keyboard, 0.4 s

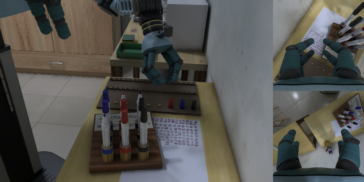R -151 103 292, 0 100 0, 55 0 84, 112, tips 19 -66 131, 19 66 131, -19 66 131, -19 -66 131. L 81 332 621, 24 81 -54, -92 0 -40, 22, tips 19 19 131, 19 -19 131, -19 -19 131, -19 19 131. Base. Camera 1241, 0 51 86, 100 0 0

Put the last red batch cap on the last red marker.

R> w1 L> d27 f54 w51 e6
